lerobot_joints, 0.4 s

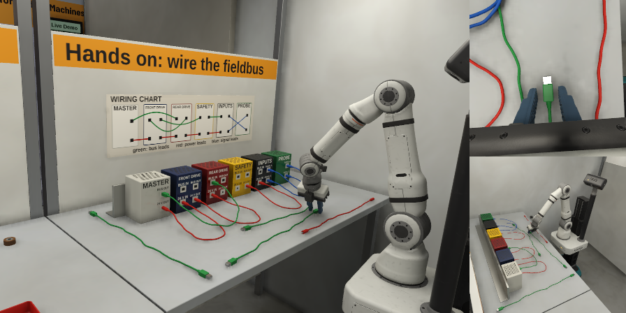R joints 3 9 133 -42 44 118, 419 -125 18, 1 -47 -88, -100 -3 0, 30. Torso joints 382. Base. Camera -143 1169 510, 59 -78 -21, -79 -61 6
{"j1.pos": 3.2, "j2.pos": 8.6, "j3.pos": 133.1, "j4.pos": -42.4, "j5.pos": 44.2, "j6.pos": 117.8, "grip.pos": 28, "t1.pos": 381.7, "forward.pos": 0.0, "left.pos": 0.0, "turn_left.pos": 0.0}

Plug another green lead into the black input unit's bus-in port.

{"j1.pos": 3.2, "j2.pos": 9.2, "j3.pos": 133.3, "j4.pos": -42.9, "j5.pos": 43.6, "j6.pos": 118.5, "grip.pos": 28, "t1.pos": 381.6, "forward.pos": 0.0, "left.pos": 0.0, "turn_left.pos": 0.0}
